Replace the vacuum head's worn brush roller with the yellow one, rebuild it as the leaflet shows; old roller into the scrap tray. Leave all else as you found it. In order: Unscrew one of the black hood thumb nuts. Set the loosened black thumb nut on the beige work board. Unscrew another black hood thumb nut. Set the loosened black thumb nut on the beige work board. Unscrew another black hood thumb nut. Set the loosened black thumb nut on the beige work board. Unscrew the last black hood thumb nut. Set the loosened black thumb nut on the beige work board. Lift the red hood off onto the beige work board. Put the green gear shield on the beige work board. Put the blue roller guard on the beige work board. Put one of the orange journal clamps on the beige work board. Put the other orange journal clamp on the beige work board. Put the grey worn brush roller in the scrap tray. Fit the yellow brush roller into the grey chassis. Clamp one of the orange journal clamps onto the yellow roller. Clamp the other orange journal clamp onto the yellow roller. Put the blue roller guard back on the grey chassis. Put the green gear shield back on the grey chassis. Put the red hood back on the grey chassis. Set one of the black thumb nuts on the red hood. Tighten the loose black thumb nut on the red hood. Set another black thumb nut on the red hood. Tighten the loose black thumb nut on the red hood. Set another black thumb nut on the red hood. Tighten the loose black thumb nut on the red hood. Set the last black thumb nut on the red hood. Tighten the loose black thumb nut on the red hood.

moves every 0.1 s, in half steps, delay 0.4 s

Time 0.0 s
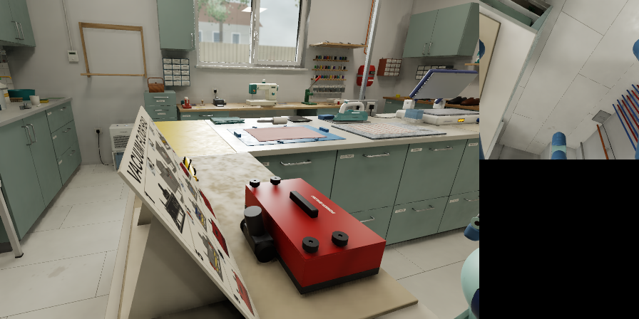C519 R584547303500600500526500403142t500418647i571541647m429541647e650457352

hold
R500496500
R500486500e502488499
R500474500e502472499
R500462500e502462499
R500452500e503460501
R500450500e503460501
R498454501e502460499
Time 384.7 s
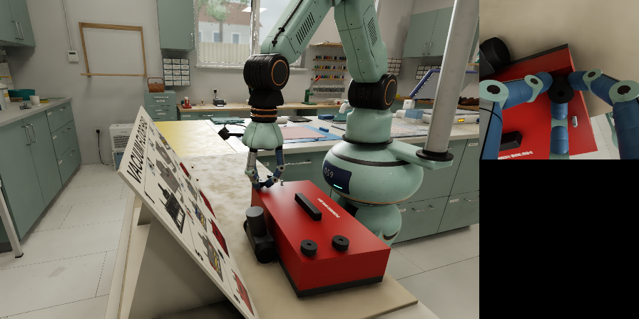C519 R512560392500600500560500580019t500484646i515509646m484509647e562440435

R500494504500498500500t500499500i501501500m499501500
R500496504500496500500t500497500i503502500m497502500
R500496504500486500500t500496499i504503499m496503499
R499498503500450500500t500493499i505503500m495504499
R500500500500414500500t500493500m496502500
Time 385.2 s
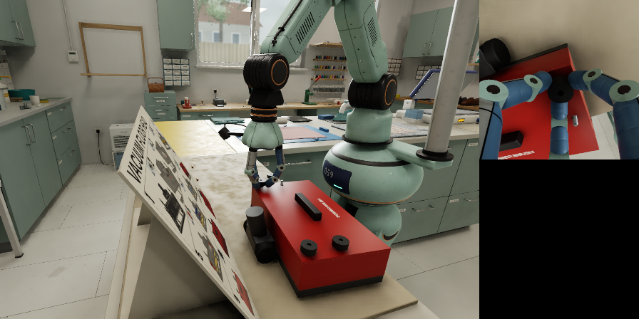C519 R512560393500600500559500580023t500481647i517510646m482510647e562440435

R500502500500394500500t500496500m498501500
R500500500500390500500
R500500500500392500500
R500500500500390500500i501500500
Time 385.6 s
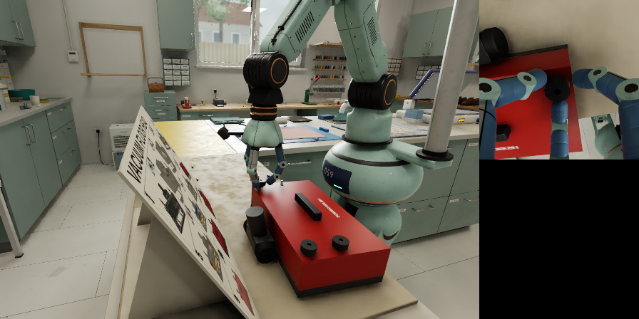C519 R512559393500600500529500596034t500475646i521513646m478513646e562439435

R500500500500390500500
R500500500500390500500
R500500500500390500500
R500500500500392500500
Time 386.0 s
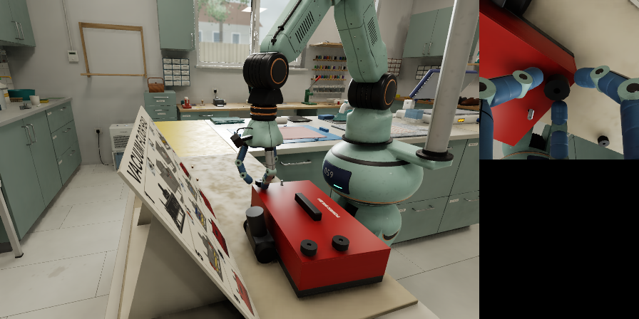C519 R512559393500600500441500581036t500474646i522513646m478513646e562439435

R500500500500390500500
R500500500500390500500
R500500500500390500500
R500500500500390500500
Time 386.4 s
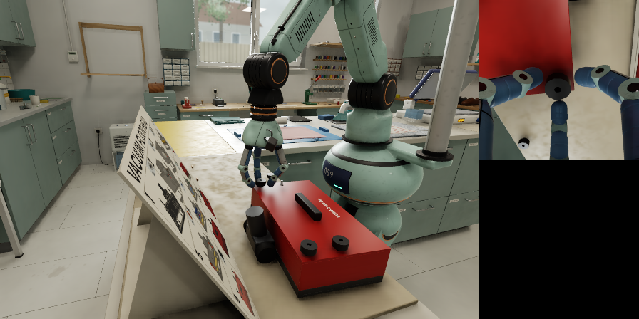C519 R512559393500600500402500522036t500474646i522513646m478513646e562439435

R500500500500392500500
R500500500500392500500
R500500500500392500500
R500500500500390500500
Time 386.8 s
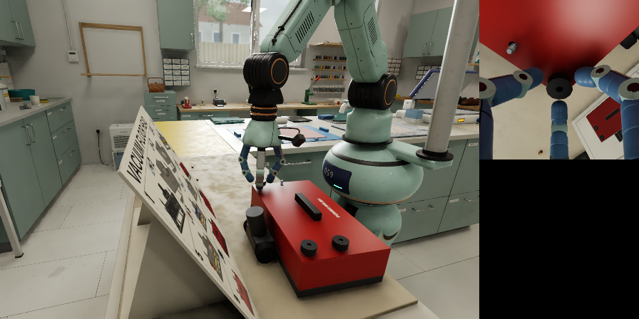C519 R512559393500600500418500443036t500474646i522513646m478513646e562439435

R500500500500390500500
R500500500500392500500
R500500500500390500500
R502500499500390500500
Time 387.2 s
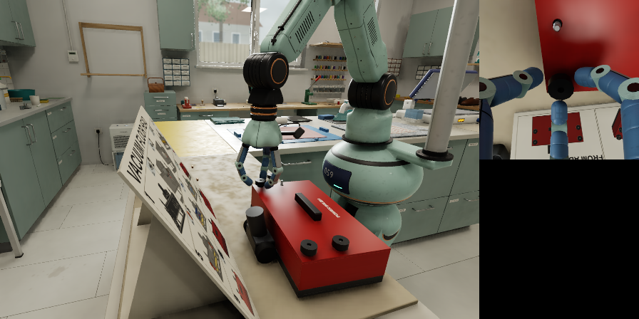C519 R512559393500600500495500400036t500474646i522513646m478513646e562439435

R502500499501392502500
R500500500501390502500
R500500500500390500500
R500500500500392500500
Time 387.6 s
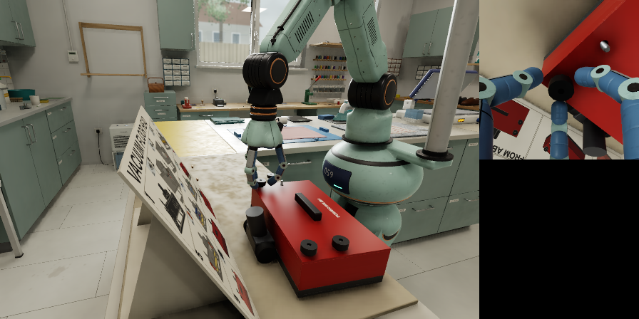C519 R512559393500600500570500428036t500474646i522513646m478513646e562439435

R500500500500392500500
R500498500500396500500
R500500500500436500500
R500500500500476500500
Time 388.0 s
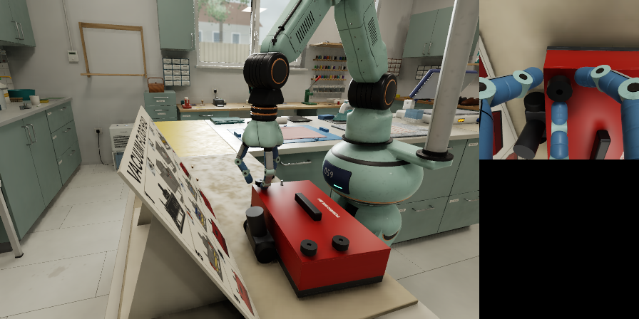C519 R512559393500600500600500502036t500474646i522513646m478513646e563439435

hold
hold
Rt500504500i496498500m504497500
R500500500500502500500
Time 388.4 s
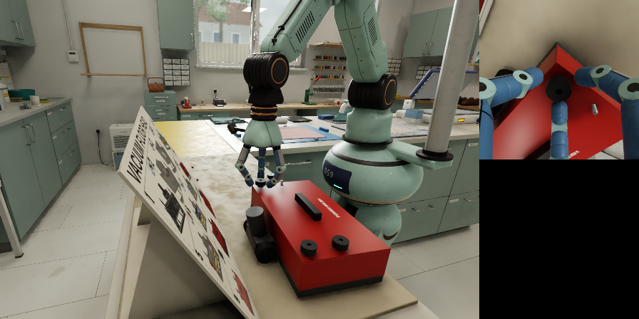C519 R512559393500600500592500540036t500474646i522513646m478513646e563439435

Rm504498500
R500500500500502500500t500504500i496498500m504498500
R500500500500504500500i497498500m504498500
R500500500500512500500t500504501i496498501m500499500
R498502501500548500500t500504501i496498501m499500500
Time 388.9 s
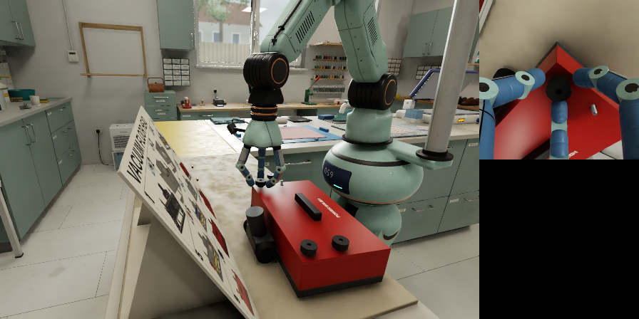C519 R512559393500600500592500539029t500477646i519511646m481511647e563439435

R498502501500586500500t500499500i496497500
R498500501500604500500t500503499i496498498m506497498
R500500500500610500500t500508496i490495494m512493495
R499500498500608500500t500512494i484493490m517490491
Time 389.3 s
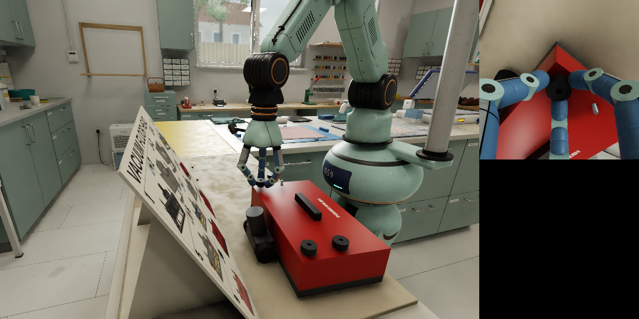C519 R513559393500600500595500531023t500481647i516510647m482511647e562439435

R499500498500608500500t500511494i482492490m518489490
R499500498500610500500t500510495i482493490
R499498498500608500500m516489491
R497498499500612500500i481495490m515488491
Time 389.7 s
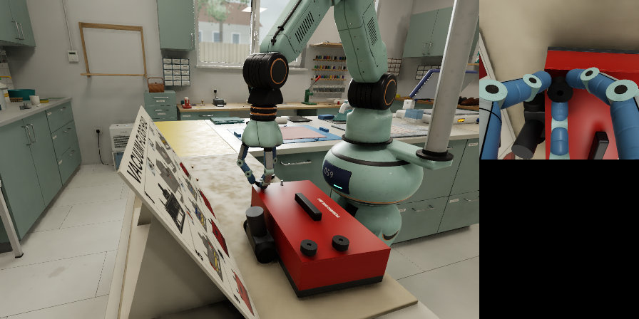C519 R512560393500600500585500447019t500484645i516506646m484511647e562440435

R497500499500608500500
R497498499500610500500
R496498500500608500500
R496498500500610500500i481496491
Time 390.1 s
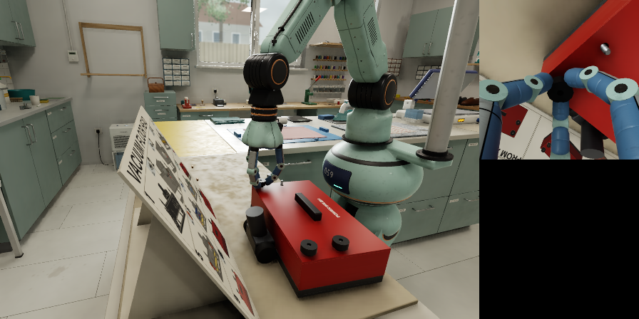C519 R513560393500600500529500404019t500484645i516505646m485511646e562440435

R496498500500610500500
R496498502500608500500
R496498502501608502500
R496500502501608502500
